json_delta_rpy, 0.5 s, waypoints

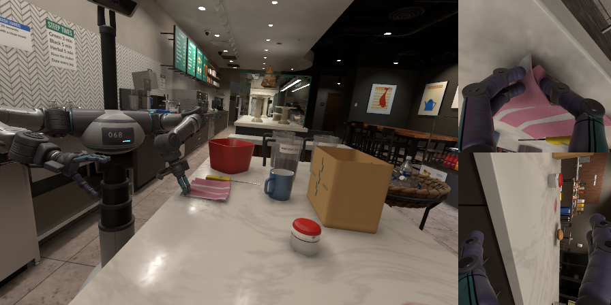R 443 -107 982, 60 73 -34, 24 24 94, 83, tips 0 -50 96, 8 49 97, -8 49 97. L 413 140 882, 18 31 -93, -98 16 -14, 11, tips 0 10 92, 8 -13 94, -8 -12 94. Camera 1007 -164 1176, -76 61 -22, 61 79 8

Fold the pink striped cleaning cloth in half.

{"right": {"position": {"x": -0.1, "y": 0.1, "z": 0.2}, "thumb": {"thumb_x": 0.0, "thumb_y": 0.4, "thumb_z": 0.0}, "index": {"index_x": 0.0, "index_y": -0.1, "index_z": 0.1}, "middle": {"middle_x": 0.0, "middle_y": -0.1, "middle_z": 0.1}}, "left": {"position": {"x": 4.1, "y": -1.7, "z": -0.4}, "rotation": {"roll": -0.6, "pitch": -2.7, "yaw": 3.0}, "grip": 0.00, "thumb": {"thumb_x": 0.0, "thumb_y": -6.6, "thumb_z": -0.6}, "index": {"index_x": 0.0, "index_y": 8.2, "index_z": -0.4}, "middle": {"middle_x": 0.0, "middle_y": 8.0, "middle_z": -0.4}}}
